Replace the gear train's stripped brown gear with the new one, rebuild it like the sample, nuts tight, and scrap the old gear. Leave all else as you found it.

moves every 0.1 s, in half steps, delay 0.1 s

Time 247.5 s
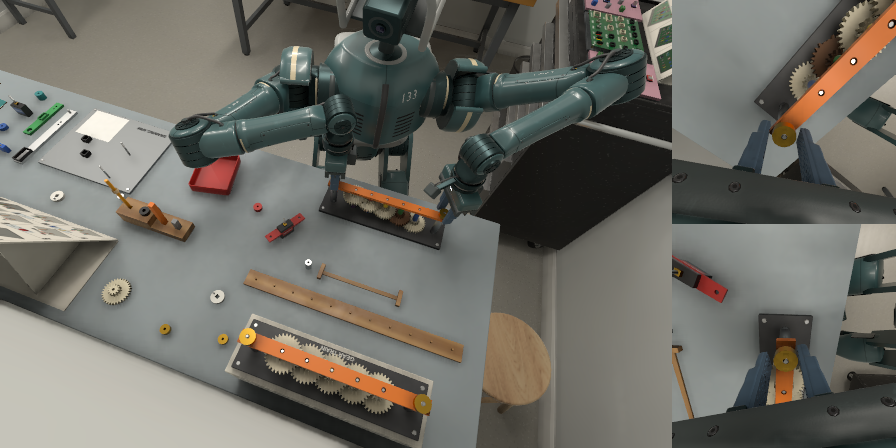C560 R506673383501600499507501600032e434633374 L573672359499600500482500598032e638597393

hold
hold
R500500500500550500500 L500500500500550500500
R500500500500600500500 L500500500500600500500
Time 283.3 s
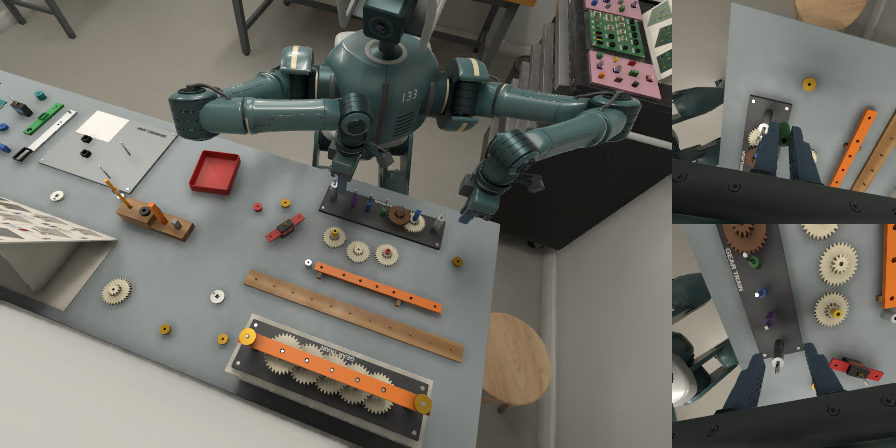C560 R517666375499600501467501406046e441615374 L585660350500600500468500405013e647616388

R612500473 L584504449
R608502474 L560516460
R600506477 L535526477
R573520483 L515520490
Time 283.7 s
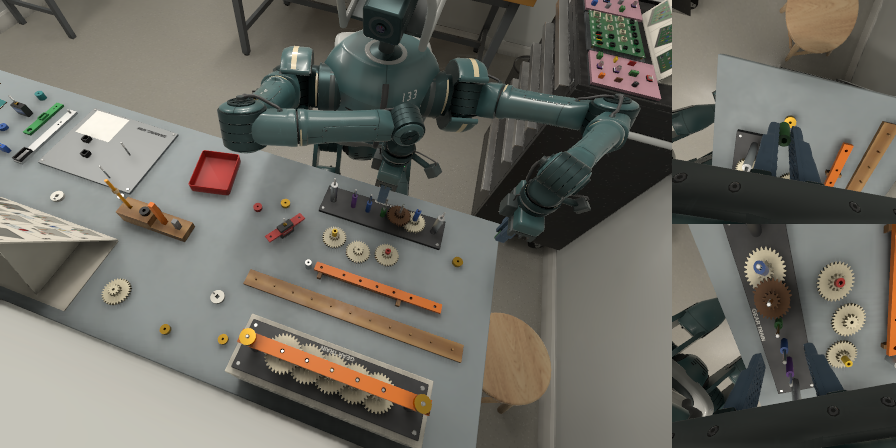C560 R541667370499600501467501406046e465613367 L602662340500600500468500405013e653621392

R544534490
R518526495
hold
R499500498
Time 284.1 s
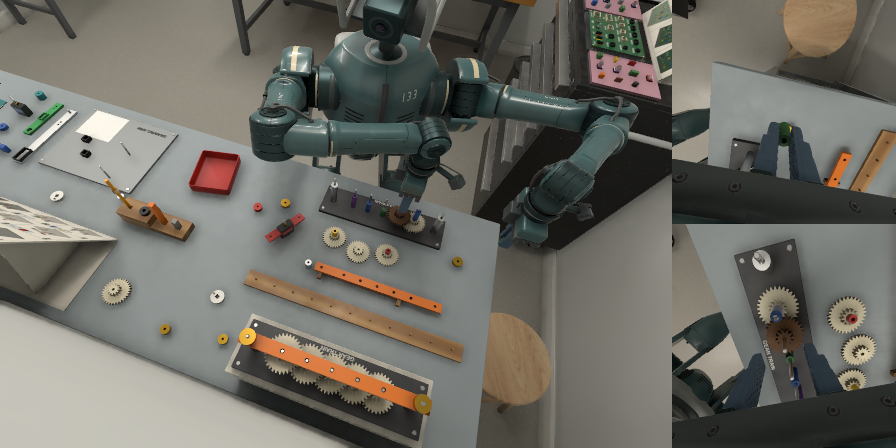C560 R552672368499600501467501406046e476616365 L604664339501600499468500405013e653623392

hold
hold
hold
R498522501
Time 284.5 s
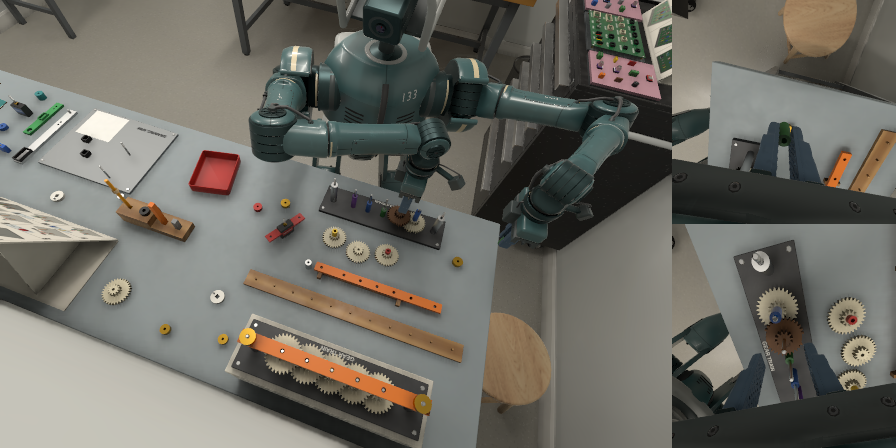C560 R551672367500600501467501406046e476616365 L604664339501600499468500405013e653623392

R498544501e498516494
R498556501e500520493
R499554503e500520493
R499544503
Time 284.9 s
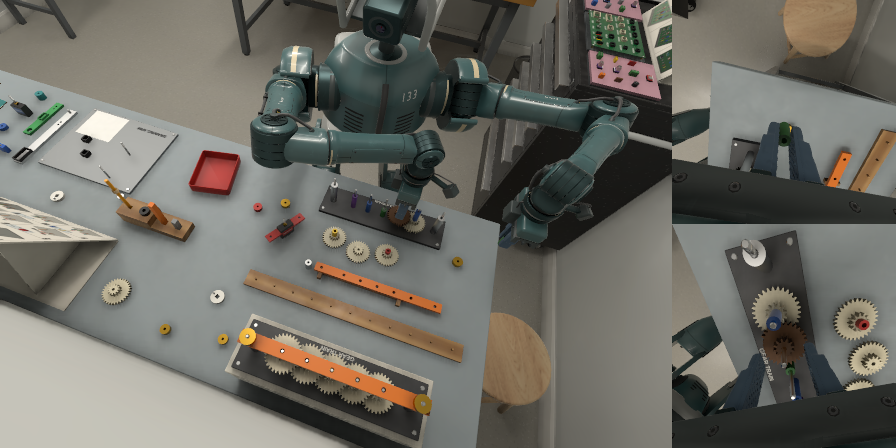C560 R551681368499600501467501406046e476619364 L604664339501600499468500405013e653623392

R501530502
hold
R500504500
hold
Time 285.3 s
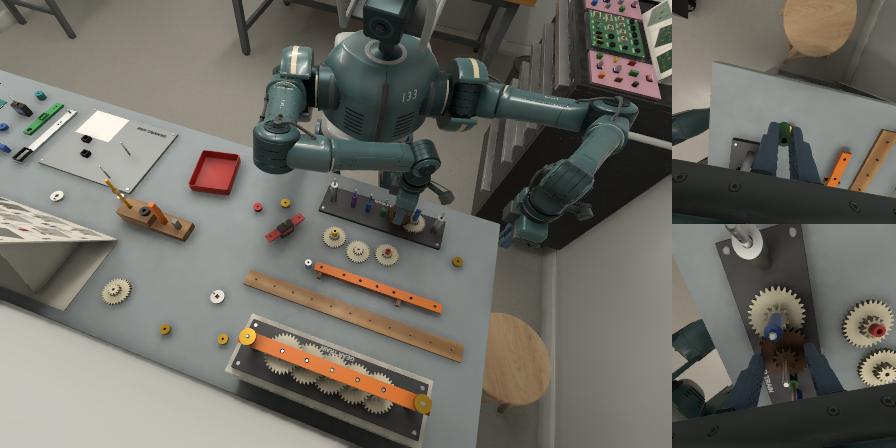C560 R551686368499600501467501406046e476622363 L604664339501600499468500405013e653623392

R500500500500500500460
R500500500500498500460
R500500500500498500460
hold
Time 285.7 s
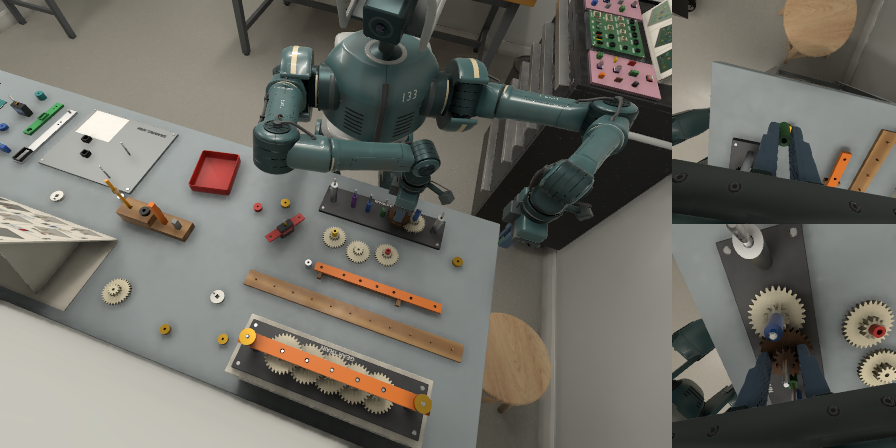C560 R551686368499600501467500405028e476622363 L604664339501600499468500405013e653623392

hold
hold
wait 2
R501478502
R501456502
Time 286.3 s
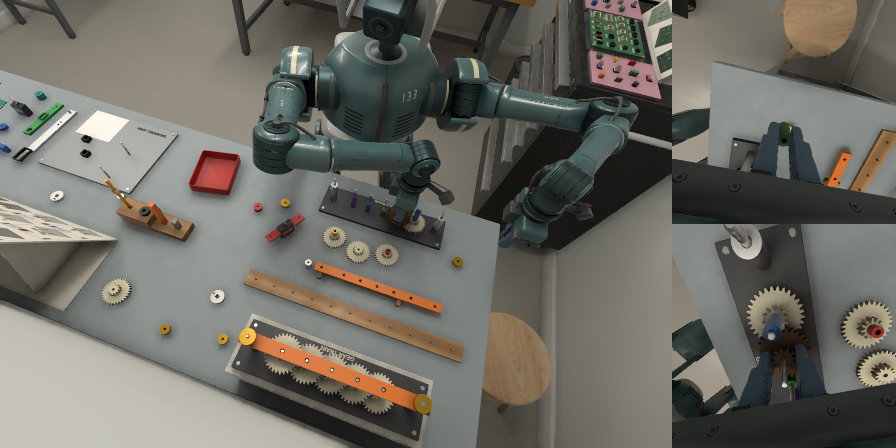C560 R551686368499600501467500405026e476622363 L604664339501600499468500405013e653623392

R501444502 L500500500
R501446502
R501444502
R500444500
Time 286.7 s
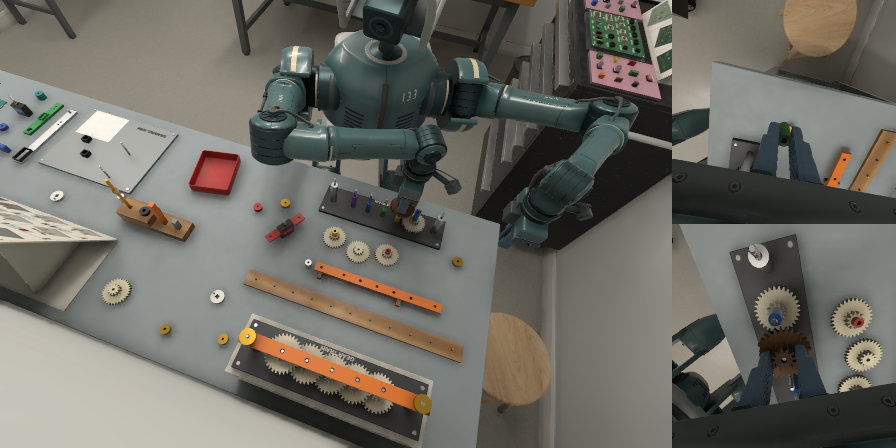C560 R551675368499600501467500405026e476617364 L604665339501600499468500405013e653623392

R494444499
R479450497
R445468493
R413488493
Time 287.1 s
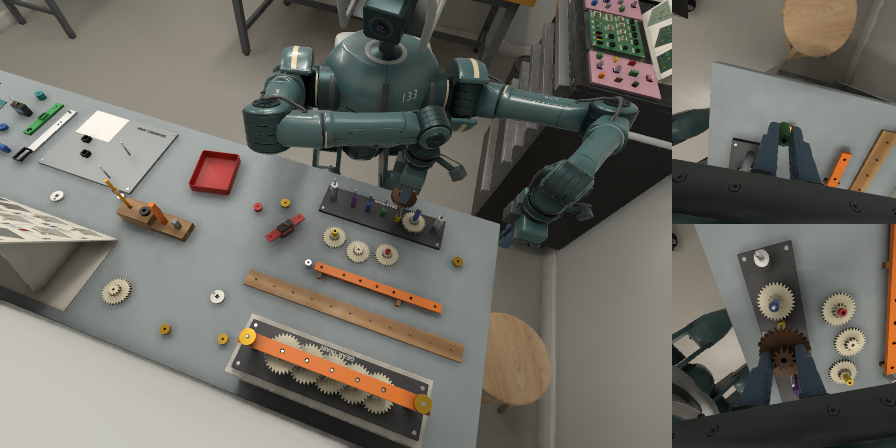C560 R549665368500600501468501405026e474612366 L604665339501600499468500405013e653623392

R395498493
R390500497
R388500498e392512536
R387500500e393514545
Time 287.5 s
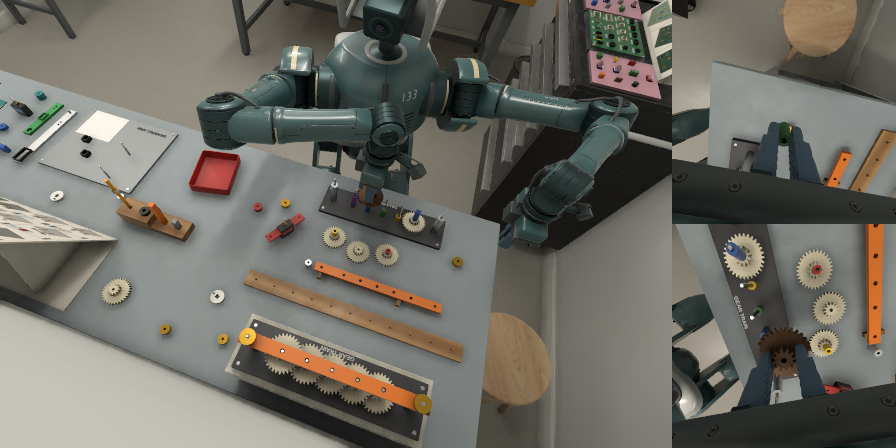C560 R526663366500600501468501405026e453614370 L604665339501600499468500405013e653623392

R387500503e395522551
R387502508e400526559
R390502511
R389502514
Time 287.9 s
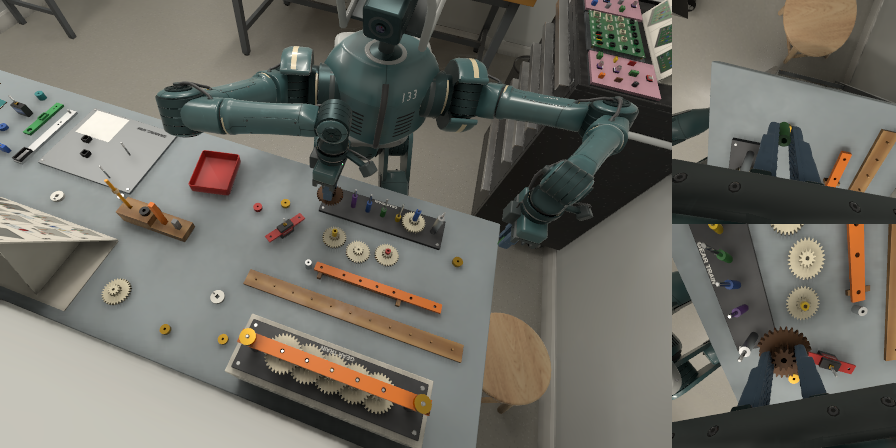C560 R504663367500600501467501405026e430618381 L604665339501600499468500405013e653623392

R390502515
R390502515
R391502520
R392500526
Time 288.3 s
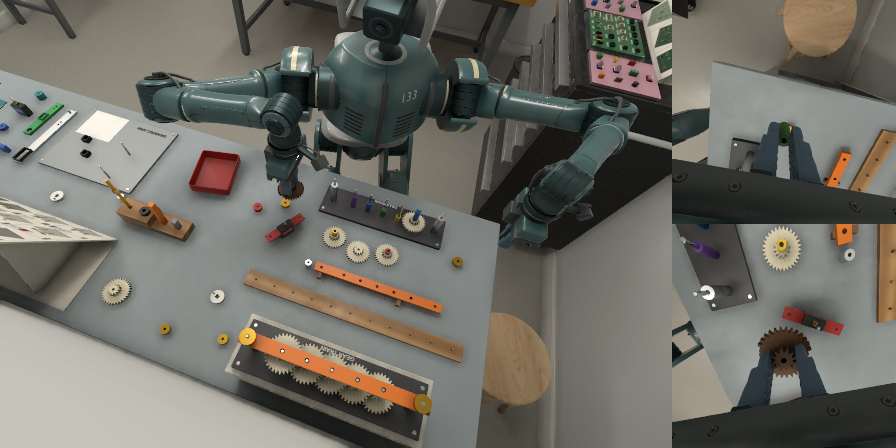C560 R481663370500600501467501405026e412627398 L604665339501600499468500405013e653623392

R394498532
R396498538
R400500545
R407500548
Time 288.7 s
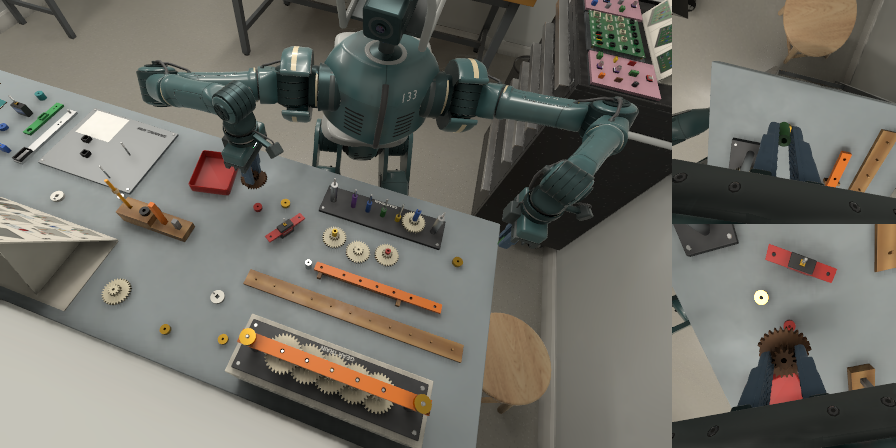C560 R455663378500600501467501405026e402636420 L604665339501600499468500405013e653623392

R435500536
R466500520
R483500511502500499500
R484502513
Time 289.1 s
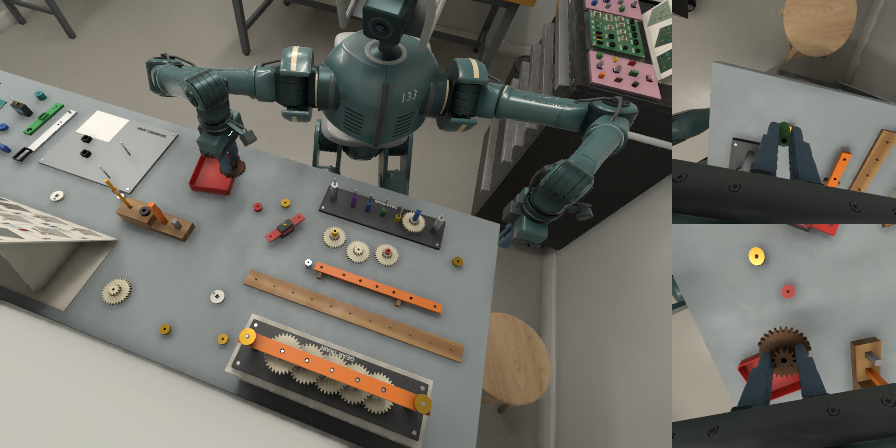C560 R444664384500600501467501405026e399642436 L604664339501600499468500405013e653623392

R483500514500502500500e500498529 Le500502500
R483498514e503494529
R483500514501500502500e504494528
R483500514e506496530
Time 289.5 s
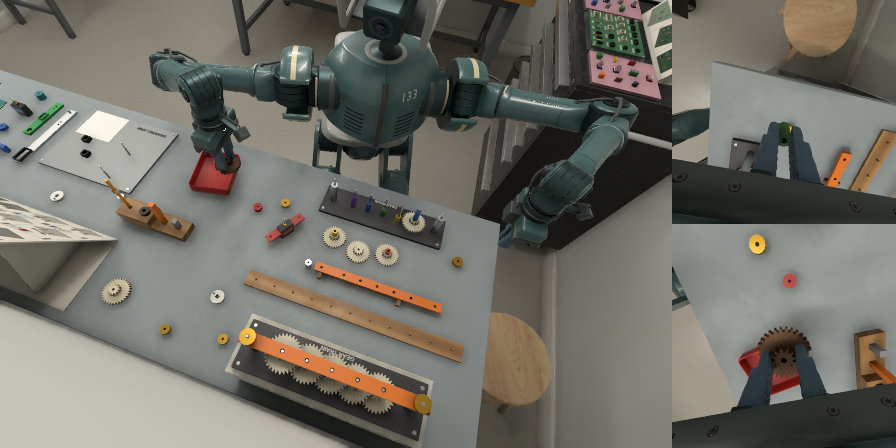C560 R440664387500600501467501406026e399642442 L604665339501600499468500405013e653623392

R484500513
R484500513
R472500523
R448502549e522488594
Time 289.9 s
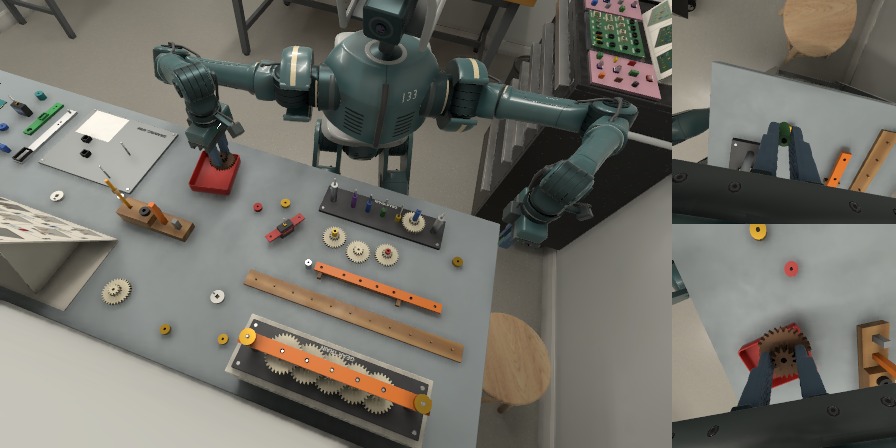C560 R437664390500600501467501406026e400642448 L604665339501600499468500405013e653623392

R442510560e535474621
R458526549e539468602
R478546529e535470570
R490564514e530466552
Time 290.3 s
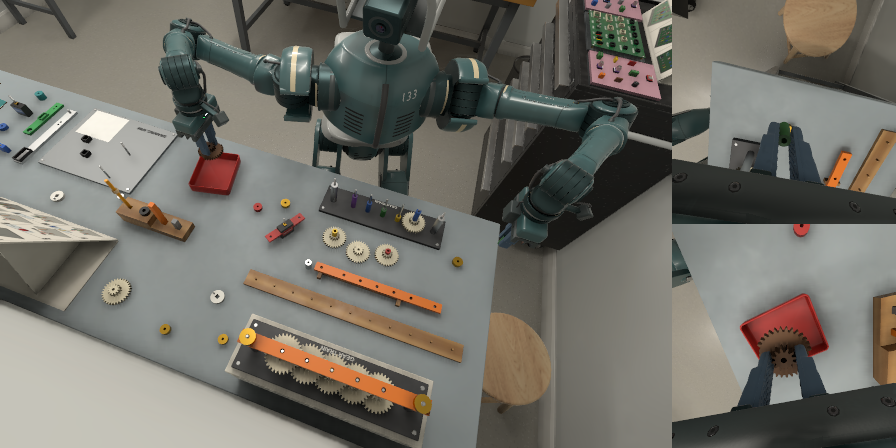C560 R427666400500600501467501406026e406637468 L604664339501600499468500405013e653623392

R497558507
R499532503
R500508500
hold
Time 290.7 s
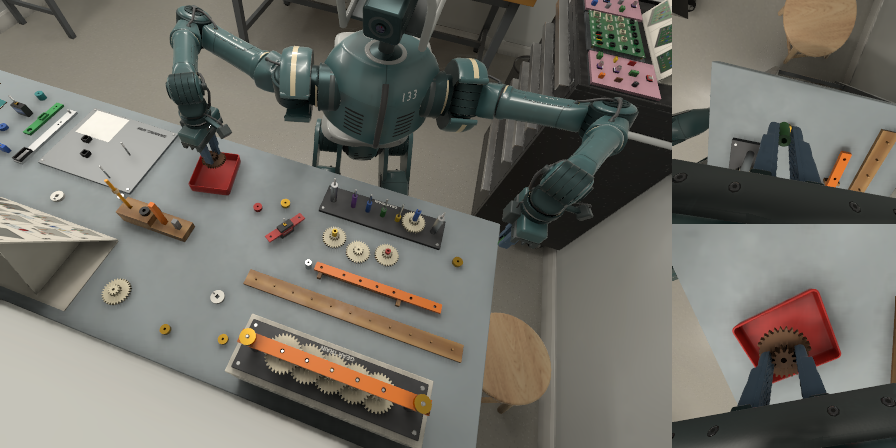C560 R425677402500600501467501406026e410633476 L604664339501600499468500405013e653623392

hold
R493520497
R488542496
R489558498
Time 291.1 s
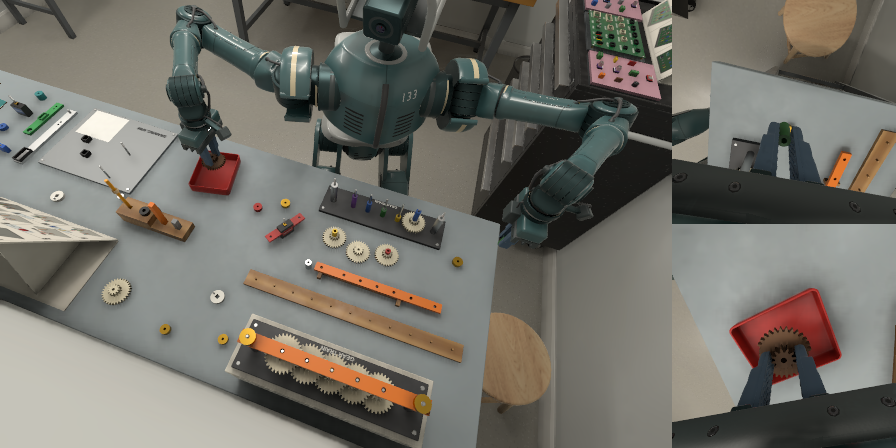C560 R425680402500600501467501406026e410633476 L604665339501600499468500405013e653623392

R494560502
R498548501
R500532500
R502516499
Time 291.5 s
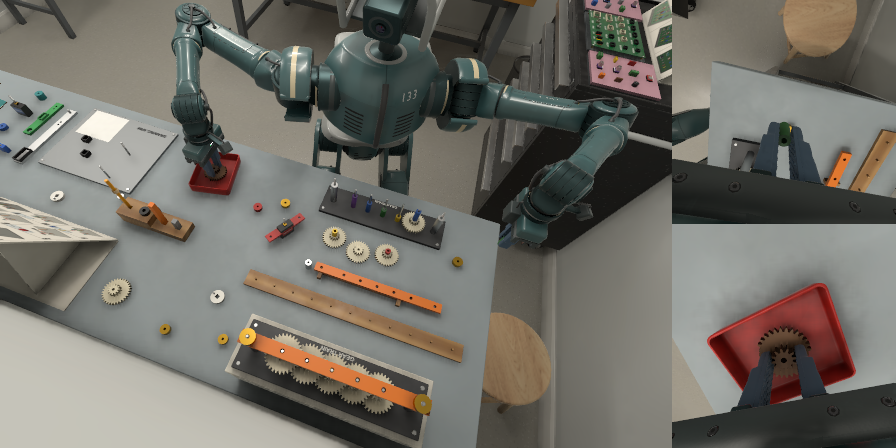C560 R423691402500600501467501406026e411632476 L604665339501600499468500405013e653623392

R500506500498500501520
hold
R500500500
hold
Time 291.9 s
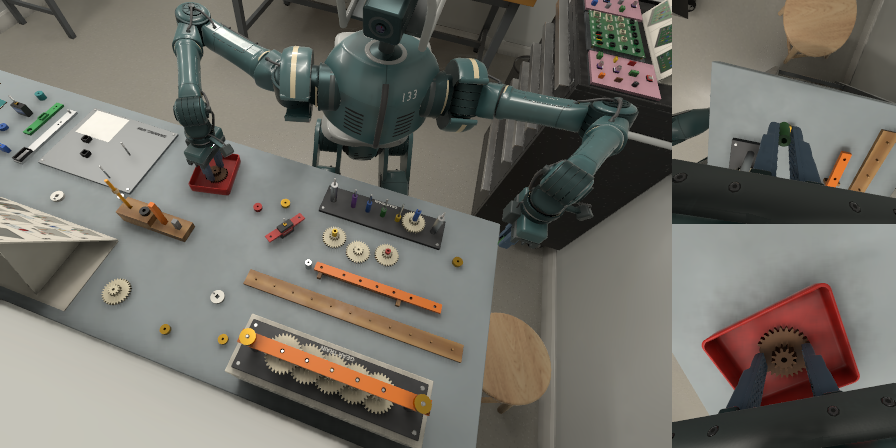C560 R423693402500600501467501406041e411631476 L604665339501600499468500405013e653623392

hold
hold
R502468499 L502478499
R501434497e496510498 L502458499e491476501
R499410496500502500500 L500466500e494482502
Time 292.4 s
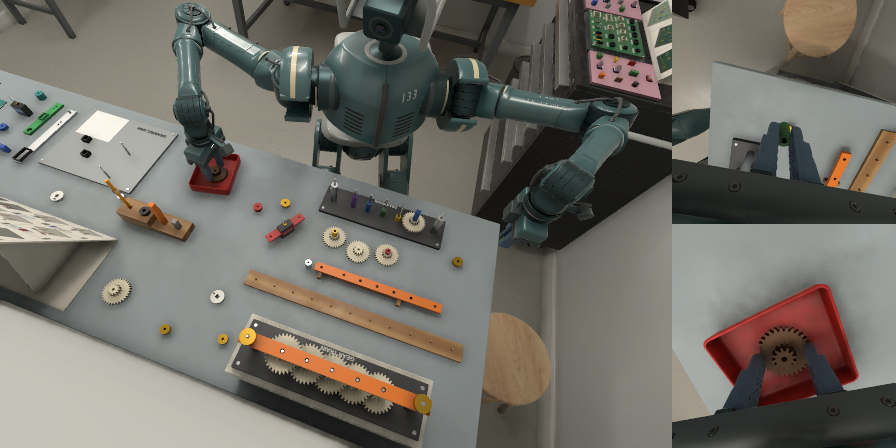C560 R424690402500600501467501406046e411631476 L604663339501600499468500405013e653623392

R496402491502504499531
R491412465502506499500e473494446
R487434437500506500500e463496419
R483464410500506500500
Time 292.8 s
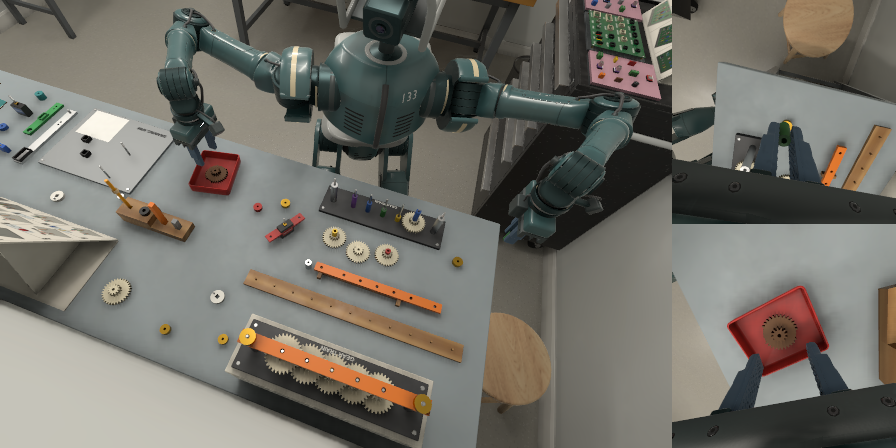C560 R423671398500600501464501407056e408633471 L604659339501600499468500405013e652620392

R481486395500506500500
R478496392
R477498397500504500500
R481500417500504500500
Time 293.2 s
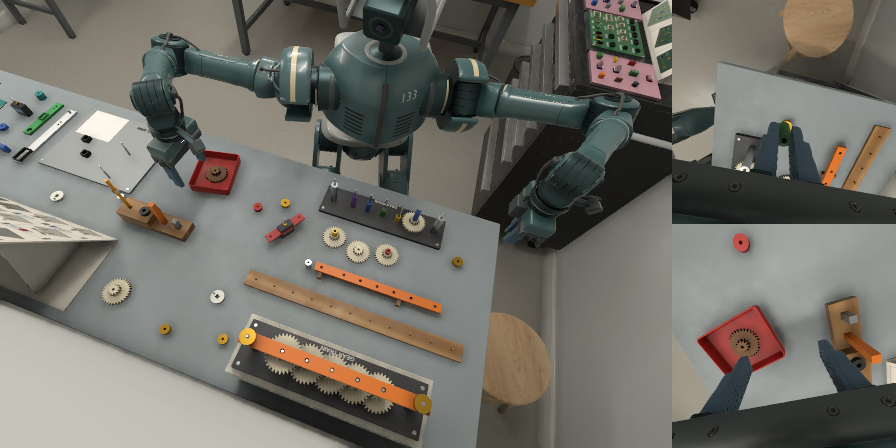C560 R419666378500600501461501408077e400637446 L604659339501600499468500405013e652620392

R484500436500504500500
R485498445498504501500e503508447 Le500502500
R486498442e507496450
R478500421499504503500e511494433 Le499500498
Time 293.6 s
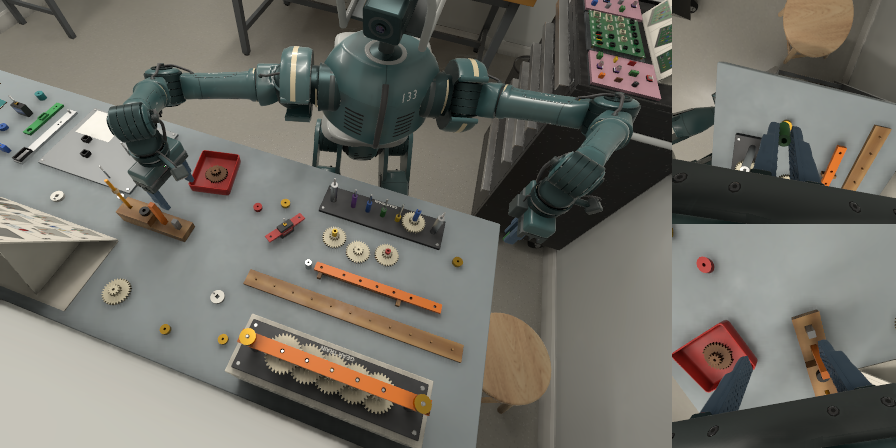C560 R415666363501600502458502409077e400644429 L604659339501600499468500405013e652621392

R476506403499504503500
R476504396498504501500
R477502393500504500500e533490406 Le500500500
R474502392500506500500e542474405
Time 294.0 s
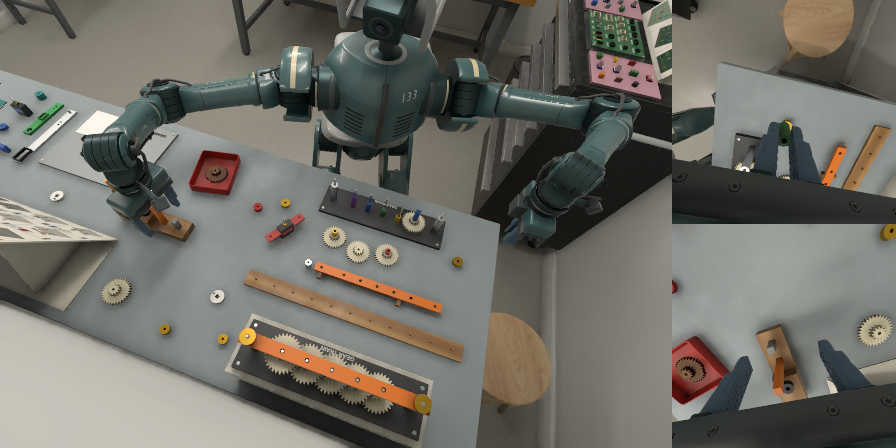C560 R411666344500600501456501410077e403643412 L604659339501600499468500405013e652621392

R473502395498506501500e550472409
R477504405497504502500e555474413
R482506423498504501500
R489504455498502501500
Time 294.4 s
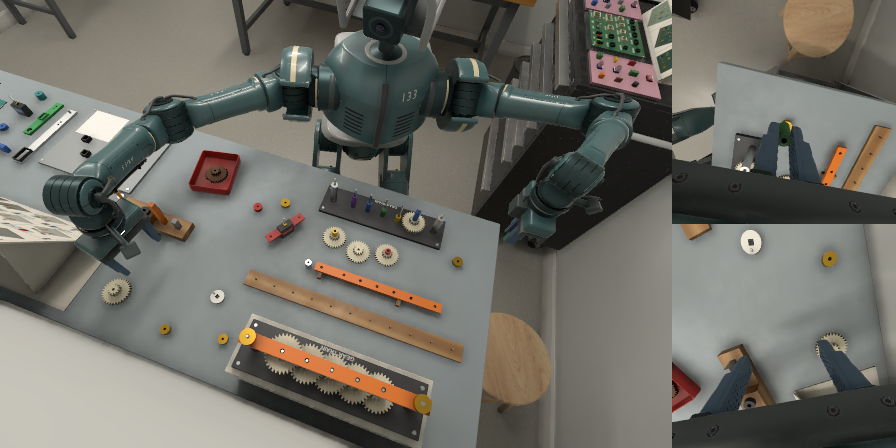C560 R406666324501600502453502412077e414637392 L604659339501600499468500405013e652621392

hold
hold
R500502500
hold
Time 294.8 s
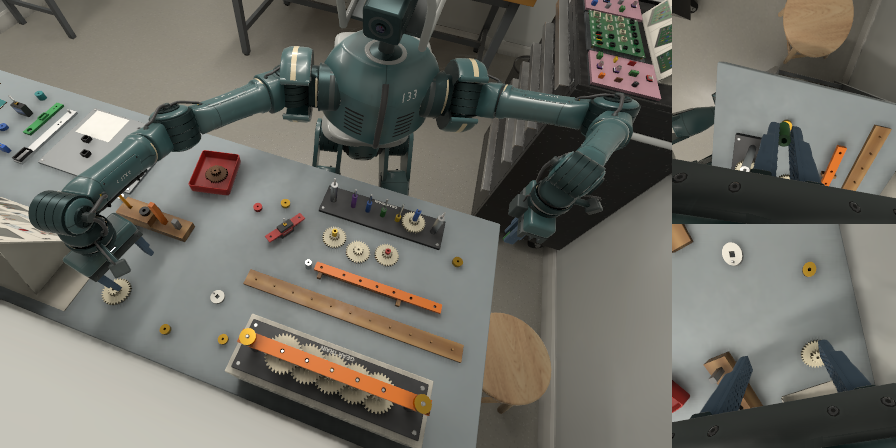C560 R404666316500600501452501412077e419635386 L604659339501600499468500405013e652621392

hold
B499499501
B497495503
B495488506
B492482509
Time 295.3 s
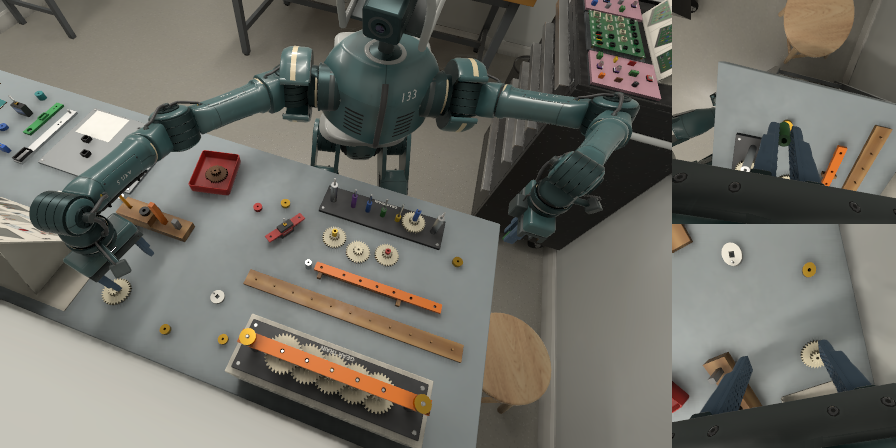C560 R404666316500600501452501412077e418636386 L604659339501600499468500405013e652621393

B490477512
B488473515
B486469517
B485466518
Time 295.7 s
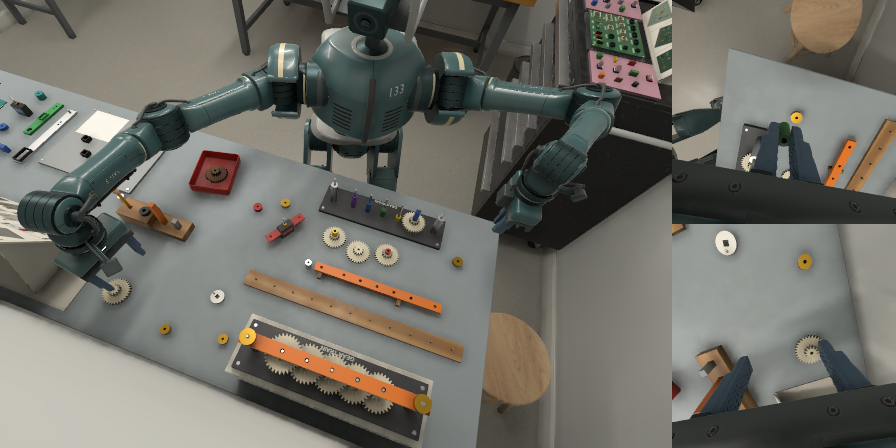C560 R399666316500600501455501411077e411636387 L598659346501600499471500404013e645621401

B484464519
B484464520
B484464519
B485466518
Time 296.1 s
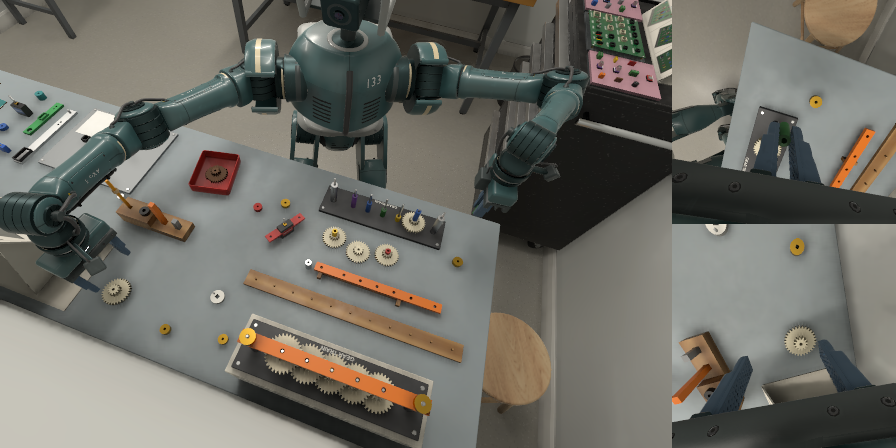C560 R392667316500600501460501408077e400636387 L589659357501600499477500403013e632621415

B486468517
B488471516
B489476513
B491481511
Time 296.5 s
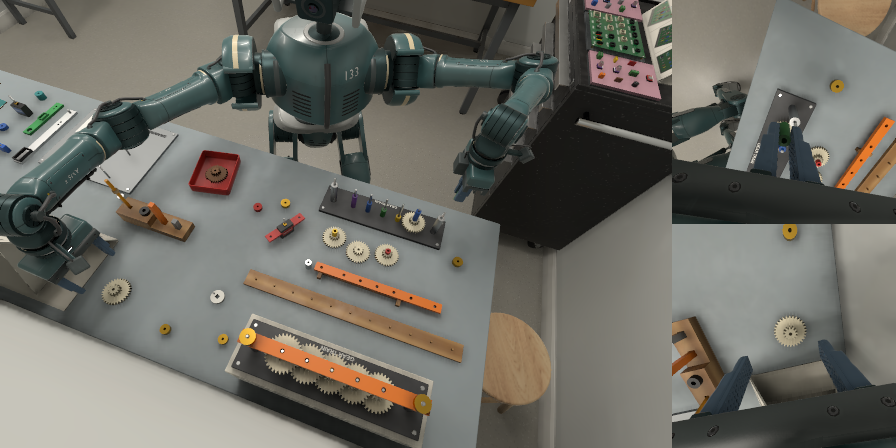C560 R385666315500600501465501406077e389636386 L580659366501600499482500402013e620621426

B494486508
B497492504
hold
hold
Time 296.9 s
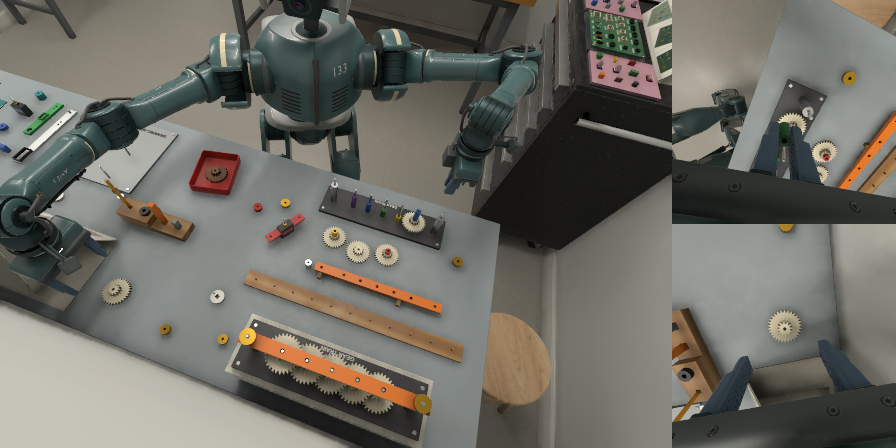C560 R382667314500600501467501405077e385636386 L575659370501600499484500401013e614621431

R503530501
R503564501
R500578500
R502570499
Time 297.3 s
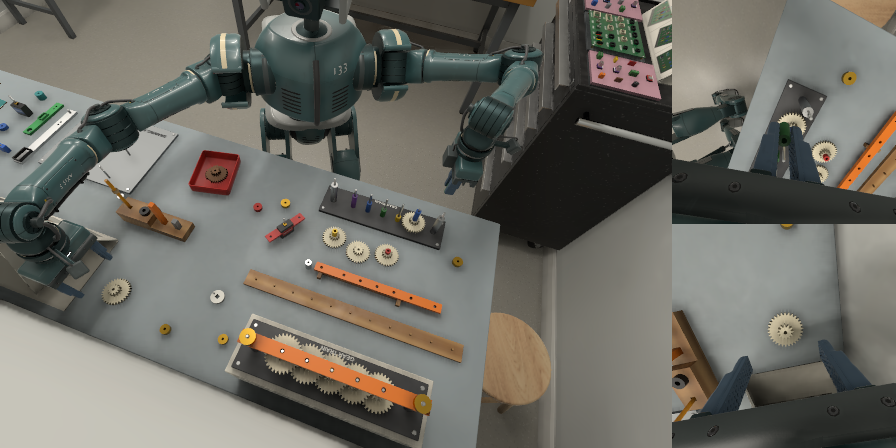C560 R382671314500600501467501405077e383639387 L576659370501600499484500401013e614621431

R502542499
R500514500
hold
hold
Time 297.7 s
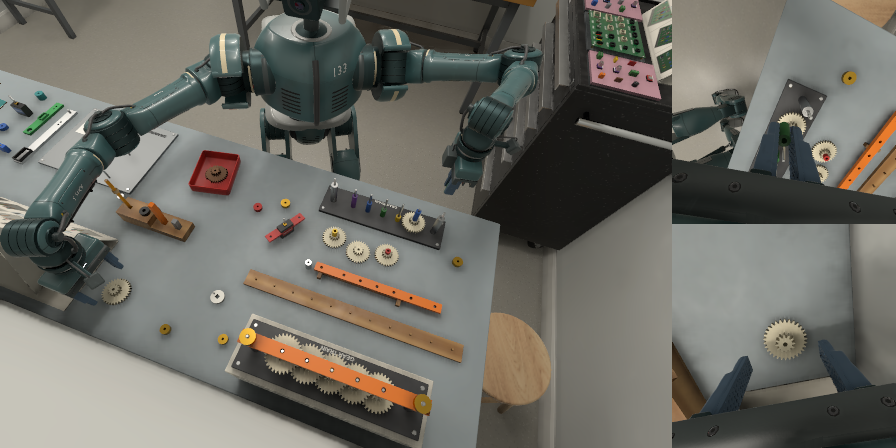C560 R382683314500600501467501406077e381643388 L575659370501600500484500401013e614621431

hold
Re499490503
Re496478505
R500500500e498476504
Re497476507
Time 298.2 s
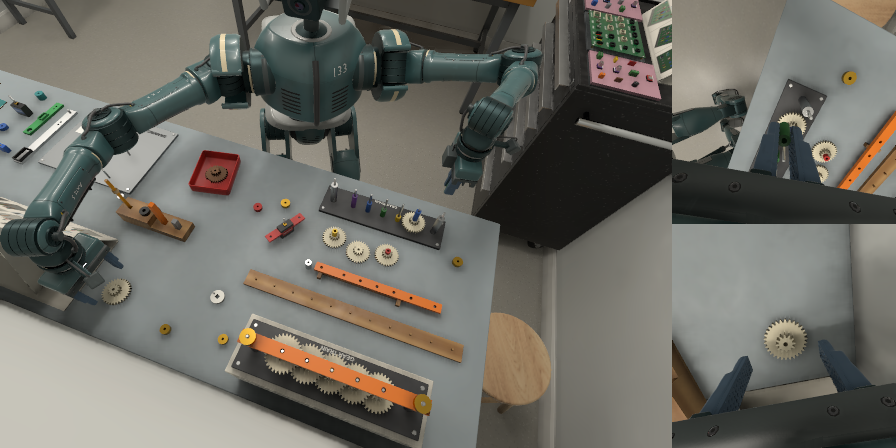C560 R382683314500600501467501406077e381641389 L575659370501600500484500401013e614620431

Re499476503
Re501472502
Re501478502
Re503474501
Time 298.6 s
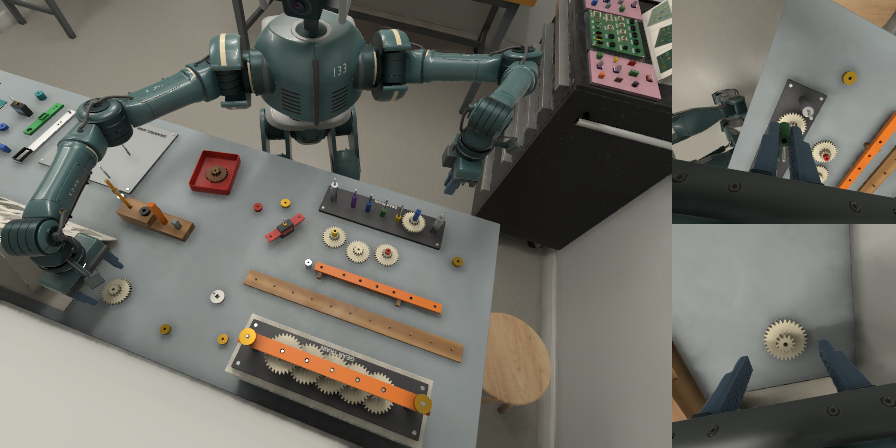C560 R383683314500600501467501406077e381636389 L575659370501600500484500401013e614621431

Re504472502
hold
hold
hold
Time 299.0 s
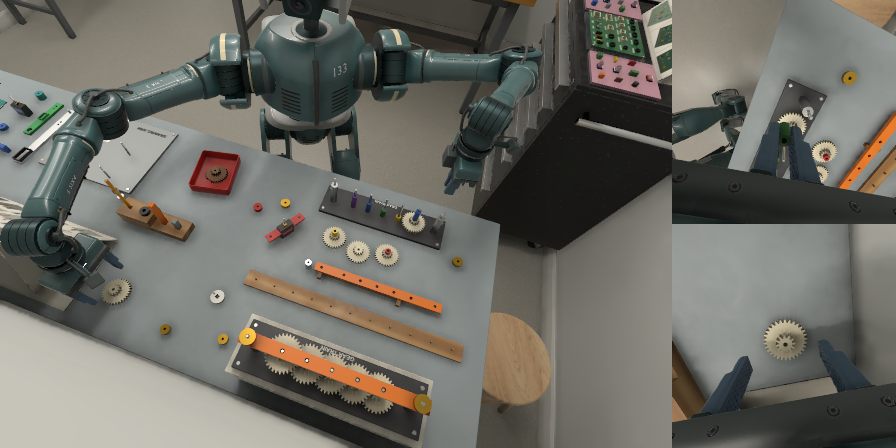C560 R383683314500600501467501406077e381631390 L575659370501600500484500401013e614621431

hold
R497520499
R494538499e498508501
R496550501
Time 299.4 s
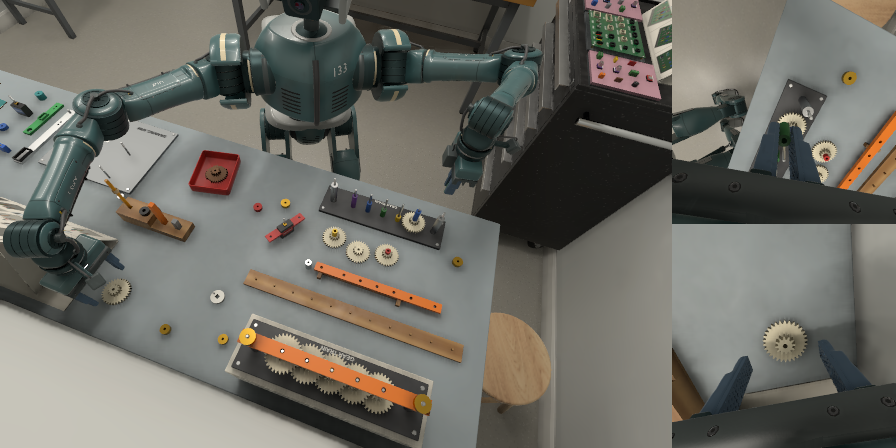C560 R382685314500600501467501406077e381632390 L575659370501600499484500401013e614621431

R500548500
R500540500
R499526498
R500512500
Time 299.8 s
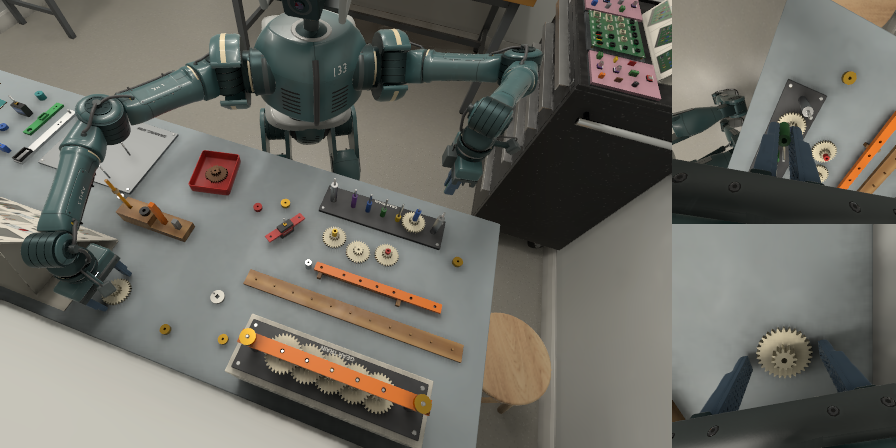C560 R382694314500600501467501406077e381635389 L575659370501600500484500401013e614621431

hold
hold
hold
R500500500500500500471
hold
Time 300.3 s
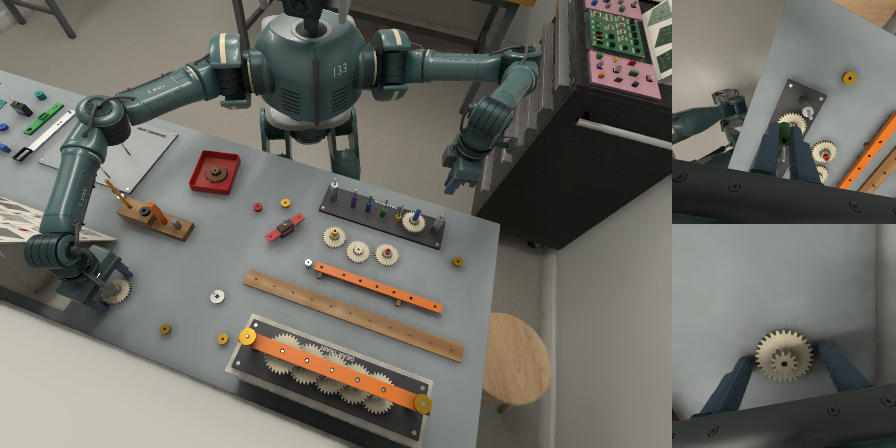C560 R382696314500600501467501406077e381635389 L575659370501600500484500401013e614621431

hold
hold
hold
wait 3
R500476500
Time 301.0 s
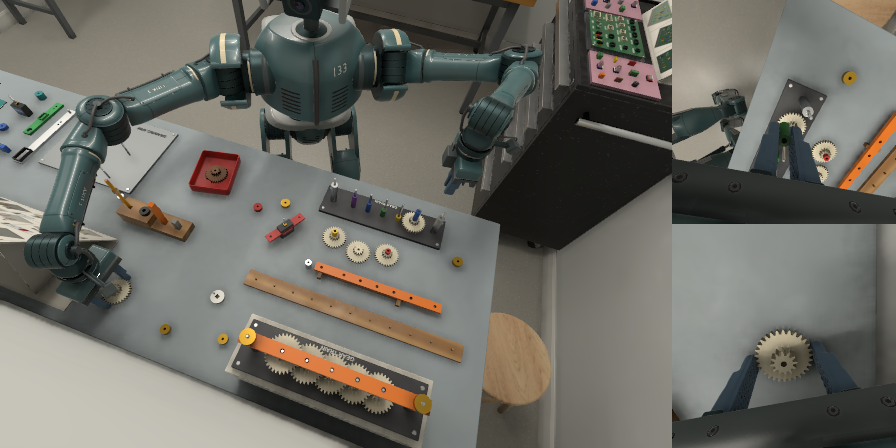C560 R382696314500600501467501406062e381635389 L575659370501600500484500401013e614621431

R500452500
R501432502
R501424502
R503422501
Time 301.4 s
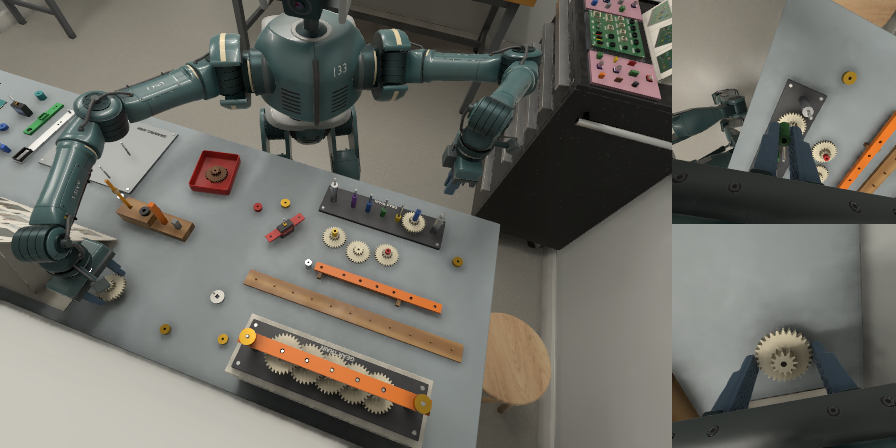C560 R382687314500600501467501406062e381632390 L575659370501600500484500401013e614621431

R502422499501500502500
R501430497
R502442499
R500466500
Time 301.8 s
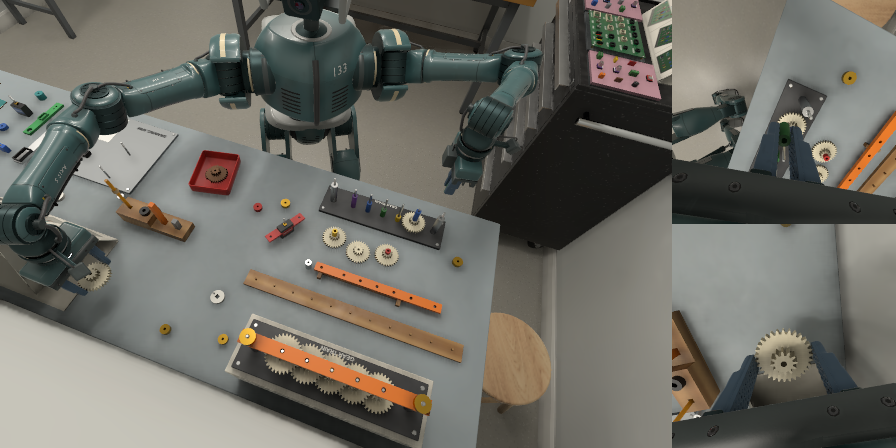C560 R382671314500600501467501406062e384626389 L575659370501600500484500401013e614621431

hold
hold
hold
hold
hold
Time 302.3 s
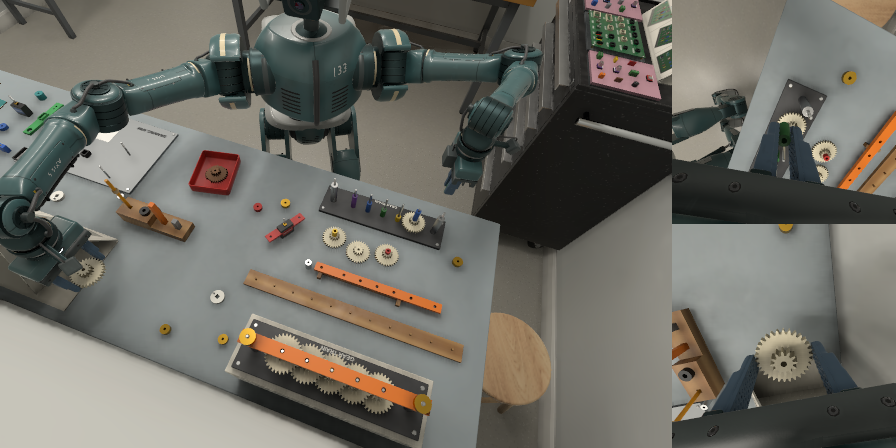C560 R382666314500600501467501406062e385625388 L575659370501600500484500401013e614621431

B501502499
B503507497
B506514494
B508520491
B510524489
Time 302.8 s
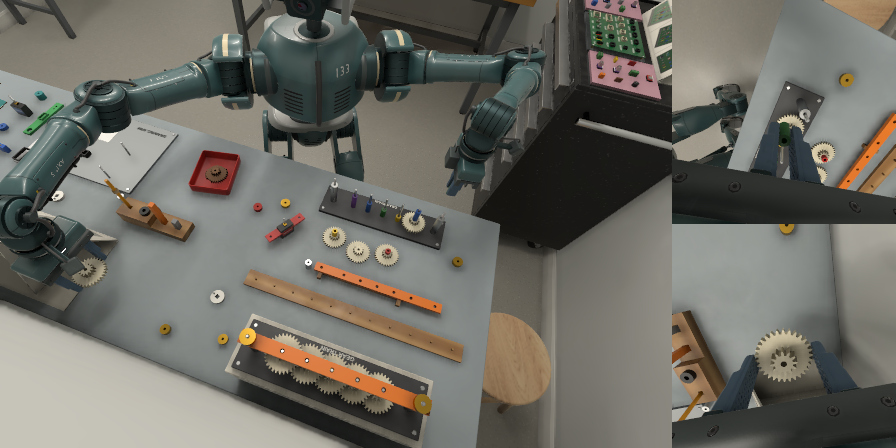C560 R383666314500600501467501406062e387625388 L577659369501600499484500401013e617621429

B512528487
B514531485
B515534484
B516536484
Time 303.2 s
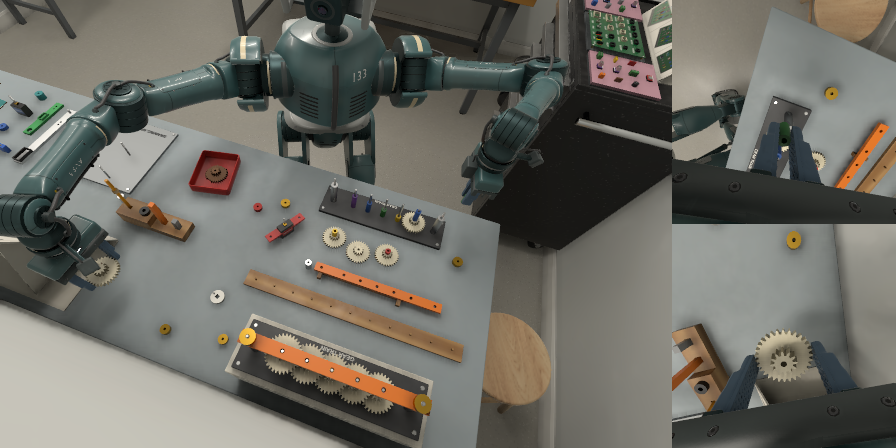C560 R390666315500600501463501407062e397625389 L586659362501600499480500402013e627621421

B515536483
B515536483
B515534484
B514532485
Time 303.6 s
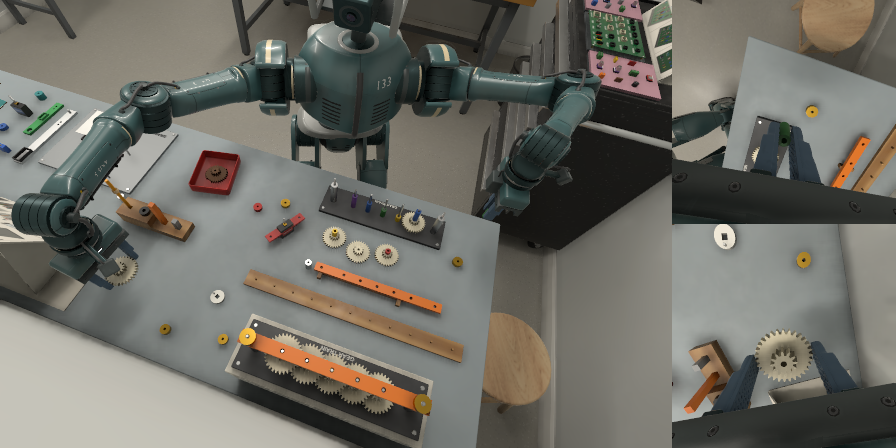C560 R399666315500600501458501409062e409625389 L597659353501600499475500403013e641621409

B513529487
B511526488
B509521490
B507516492
